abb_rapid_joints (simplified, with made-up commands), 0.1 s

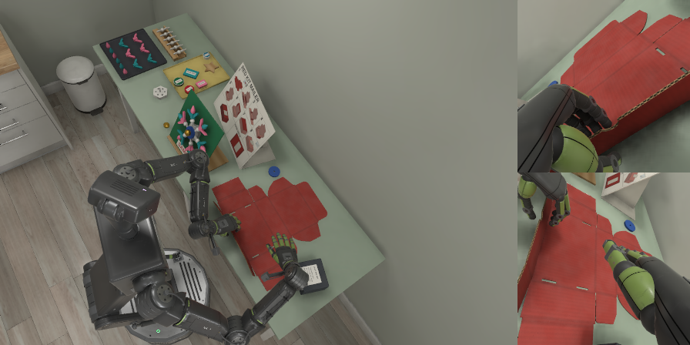R joints 48 34 -21 91 78 -100 -42, 501 -209 1007, -1 0 -100, 25 97 0, 29, tips 55 104 74, 26 142 99, 4 153 102, -18 144 98, -40 123 85. L joints 65 16 -100 122 17 -109 109, 385 5 893, 18 3 -98, -98 -13 -18, 30, tips 15 -25 124, 21 -69 125, 4 -70 125, -12 -70 122, -28 -72 109. Torso joints 455. Base. Camera 160 -472 2444, 25 40 -88, 92 -37 10
T_ROB_R: MoveAbsJ [48.1,33.7,-20.6,90.6,77.7,-99.8,-42.3], v10, fine, tool0;
T_ROB_R: g_MoveTo 28.8;
T_ROB_R: Set_thumb [55.0,103.8,74.5];
T_ROB_R: Set_index [26.5,141.7,99.3];
T_ROB_R: Set_middle [4.2,153.4,102.0];
T_ROB_R: Set_ring [-17.7,144.5,97.6];
T_ROB_R: Set_little [-40.2,122.9,85.1];
T_ROB_L: MoveAbsJ [65.1,15.6,-99.6,122.1,16.7,-108.7,108.6], v10, fine, tool0;
T_ROB_L: g_MoveTo 29.9;
T_ROB_L: Set_thumb [15.4,-24.8,124.3];
T_ROB_L: Set_index [20.8,-69.3,125.5];
T_ROB_L: Set_middle [4.0,-70.1,125.1];
T_ROB_L: Set_ring [-12.1,-70.1,121.5];
T_ROB_L: Set_little [-27.9,-72.2,109.1];
Set_torso [454.5];
Set_base [0.0,0.0,0.0];

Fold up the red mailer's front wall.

T_ROB_R: g_MoveTo 28.9;
T_ROB_R: Set_thumb [55.7,104.2,74.6];
T_ROB_R: Set_index [26.9,144.0,96.3];
T_ROB_R: Set_middle [4.2,153.6,101.5];
T_ROB_R: Set_ring [-17.8,144.4,97.7];
T_ROB_R: Set_little [-40.2,123.0,84.9];
T_ROB_L: MoveAbsJ [64.0,16.8,-99.0,119.6,17.7,-104.8,107.3], v150, fine, tool0;
T_ROB_L: g_MoveTo 23.9;
T_ROB_L: Set_thumb [15.9,-32.0,122.8];
T_ROB_L: Set_index [20.8,-64.6,124.5];
T_ROB_L: Set_middle [4.0,-69.6,125.1];
T_ROB_L: Set_ring [-12.1,-67.6,121.5];
T_ROB_L: Set_little [-27.9,-70.1,109.1];
Set_base [0.2,0.0,0.0];
